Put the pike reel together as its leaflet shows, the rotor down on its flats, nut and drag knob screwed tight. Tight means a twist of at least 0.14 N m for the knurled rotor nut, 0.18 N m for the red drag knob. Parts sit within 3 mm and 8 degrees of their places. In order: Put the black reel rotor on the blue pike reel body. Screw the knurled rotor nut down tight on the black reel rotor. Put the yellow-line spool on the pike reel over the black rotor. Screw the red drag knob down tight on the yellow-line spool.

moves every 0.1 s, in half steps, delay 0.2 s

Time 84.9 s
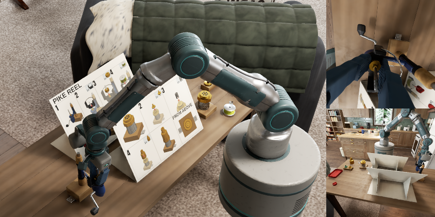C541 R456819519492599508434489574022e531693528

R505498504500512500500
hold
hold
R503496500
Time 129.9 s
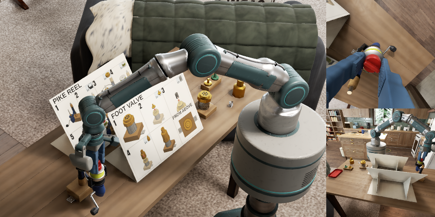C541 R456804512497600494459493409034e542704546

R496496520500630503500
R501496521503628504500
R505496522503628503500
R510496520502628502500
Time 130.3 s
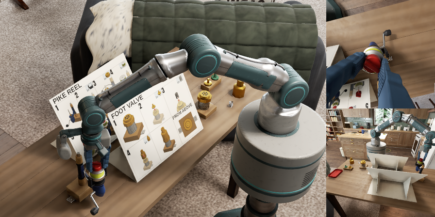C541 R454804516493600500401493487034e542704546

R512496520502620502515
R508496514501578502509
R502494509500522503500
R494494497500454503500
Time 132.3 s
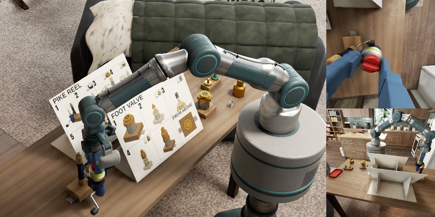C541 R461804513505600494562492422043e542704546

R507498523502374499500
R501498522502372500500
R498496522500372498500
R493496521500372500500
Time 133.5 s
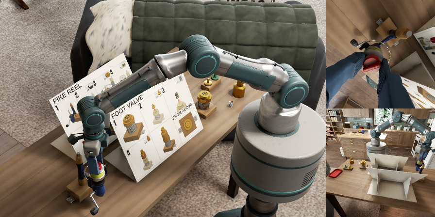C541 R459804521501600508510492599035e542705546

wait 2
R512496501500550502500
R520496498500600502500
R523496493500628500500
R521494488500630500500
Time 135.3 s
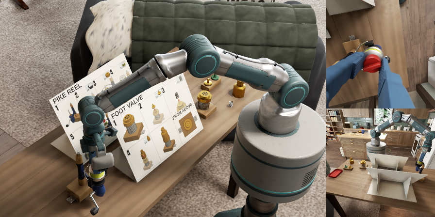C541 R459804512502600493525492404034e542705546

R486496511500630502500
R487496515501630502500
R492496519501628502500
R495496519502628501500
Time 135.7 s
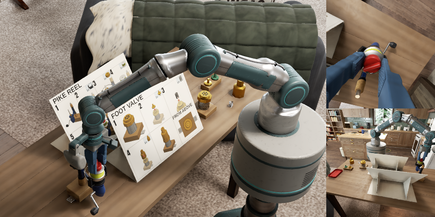C541 R455804513496600494440493421034e542705546

R500496522502628501500
R503496521501628502500
R508496522502628502500
R510496518500618502515
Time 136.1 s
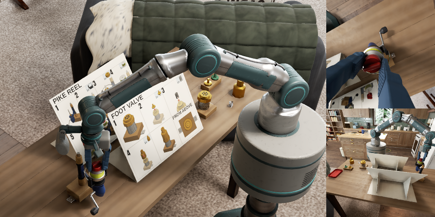C541 R454804516493600500400493498034e542704546

R507494515501578502509
R500494507501524502500
R494494497503456500500
R495498486501402499500
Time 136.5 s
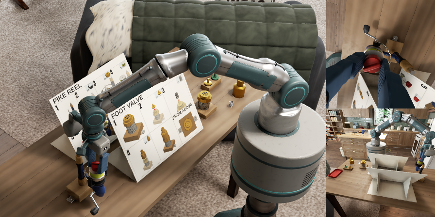C541 R455804520494600505427493568035e542704546

R497498477500376500500
R502496477500372500500
R507494476500372500500
R508496478498372500500
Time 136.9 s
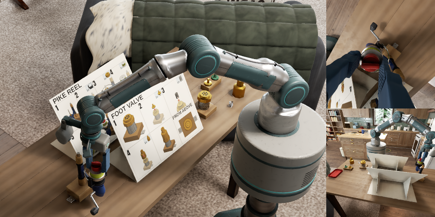C541 R453804518493600502403493522043e542705546

R513498480498372500500
R517498484500372500500
R521496486500372500500
R524496491499374498500
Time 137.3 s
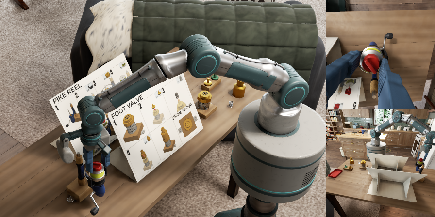C541 R454804513494600496422493438043e542705546

R526498499499374498500
R525498502500372500500
R526498508500372500500
R524496511500372500500
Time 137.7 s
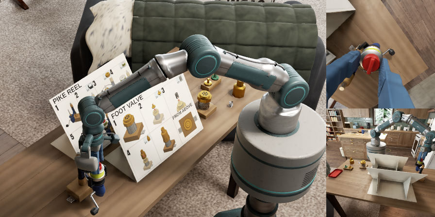C541 R458804511500600493499493400043e542705546

R521496517501372498500
R516496518501372498500
R512496521500374497500
R508496521500374500500
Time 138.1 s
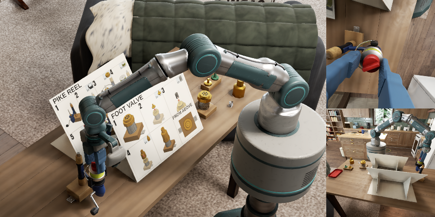C541 R462804514505600495578493438043e542704546

R502496524500372500500
R498496522500372500500
R493498521502372500500
R490498517502372501500
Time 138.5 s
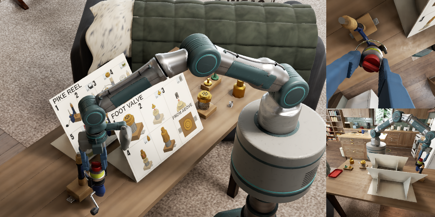C541 R463804518507600501597493521043e542704546

R485498513502372501500
R483498508500382500483
R490498503500424500500
R498498499500468502500
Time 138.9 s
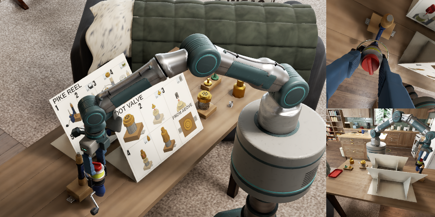C541 R460804521503600507544492590043e542704546

R504496499
hold
hold
hold
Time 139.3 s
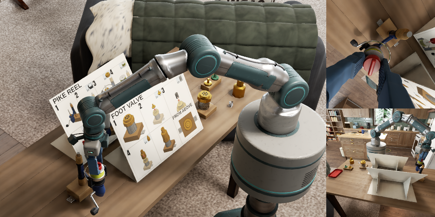C541 R458804521500600508510492599035e542705546

hold
R512496501500552500500
R520496498500602500500
R523496493500628500500
R521496488499628498500
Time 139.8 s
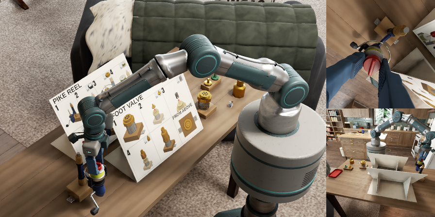C541 R459804521502600508532492595035e542705546

R517496487499630498500
R514496483498630499500
R507496481500630500500
R503496482500630500500
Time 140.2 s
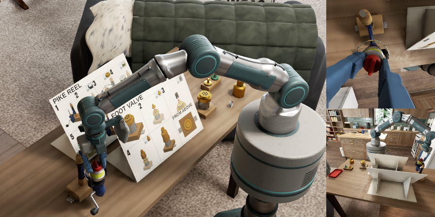C541 R462804518507600503593492535035e542705546

R498496482500630500500
R495496483498630500500
R490496487498630501500
R487496490498632501500
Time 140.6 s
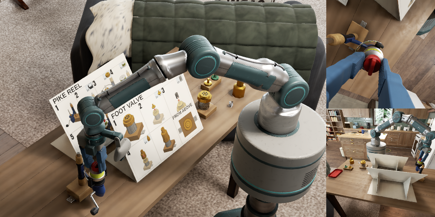C541 R462804514507600497586492449035e542705546

R484496494499632502500
R483496498499630502500
R483496504500630502500
R482496508500630502500
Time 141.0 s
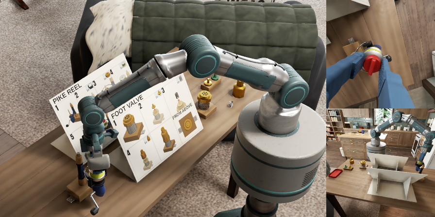C541 R459805512502600492514492401035e542705546

R484496511500630502500
R487496515501630502500
R490496520501630502500
R495496522502630501500
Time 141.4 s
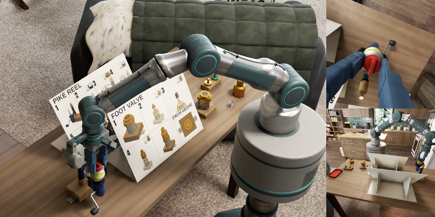C541 R455805513495600494431492428035e542705547

R500496522502628501500
R504496524502628500500
R509496522502628500500
R510496520502620500515
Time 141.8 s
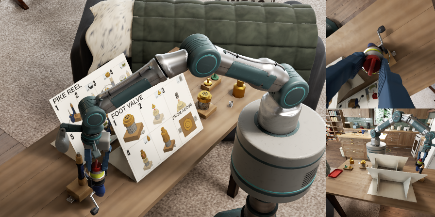C541 R453805517492600500401492508035e542704546

R507496516502580499508
R503496508500526500500
R497496494500456500500
R493494484501404501500
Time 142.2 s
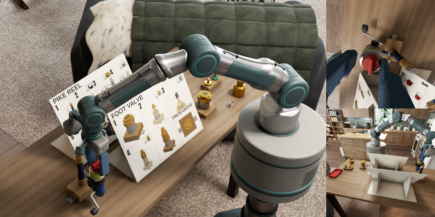C541 R454804520495600505429492570050e542705546

R494496479501376502500
R500496478500372500500
R507498478500372500500
R510498478500372500500
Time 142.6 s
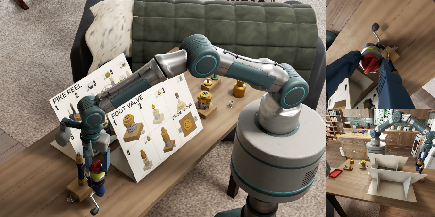C541 R453804517492600501401492512043e542705546

R515498481498372500500
R518496484498372499500
R521496489500372500500
R524496491500372500500
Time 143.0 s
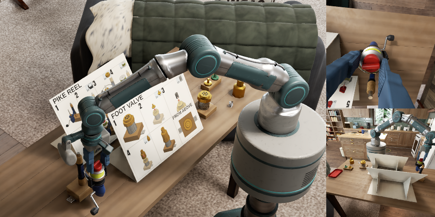C541 R454804513495600495429493430043e542705546

R526498494499372498500
R527498500500374498500
R526498506500374500500
R524496511500372500500
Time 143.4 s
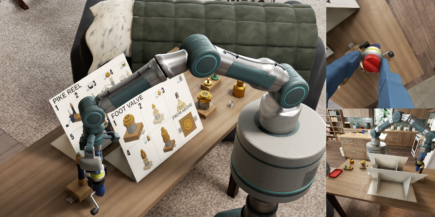C541 R459804512501600493511492401043e542705546

R521496516501372498500
R515496520501372498500
R512496521500372500500
R507496523500372500500
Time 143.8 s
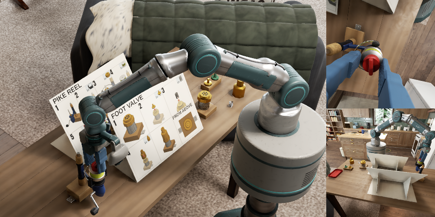C541 R463804514506600496584493446043e542704546

R502496524502374500500
R496498522502374500500
R491498521500372500500
R489496519500372500500
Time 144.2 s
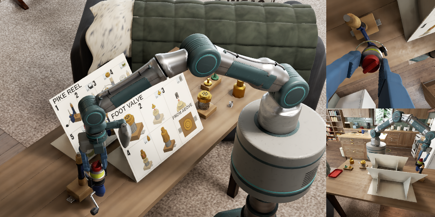C541 R463804519507600503594492532043e542704546

R486496515500372500500
R486498509501382502483
R490500503501422502500
R497498497
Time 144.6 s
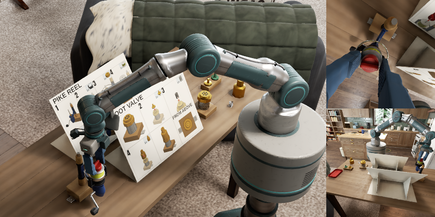C541 R460804522503600507534492594043e542705547

hold
hold
R506496503502500500500
hold
hold
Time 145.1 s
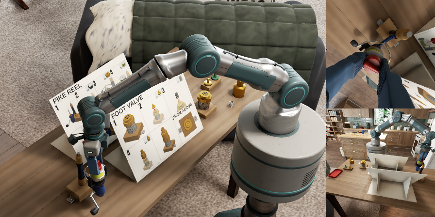C541 R458805521501600507511493599034e542705546

R514496501502552500500
R522494498500602500500
R523496493500628500500
R521496488501628497500
R517496487500630497500
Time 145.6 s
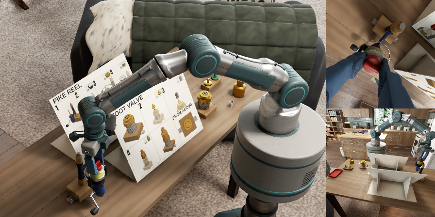C541 R460805521502600507542493591034e542704546

R514496483500630497500
R509496482499630497500
R505496481499630498500
R498496482498630498500
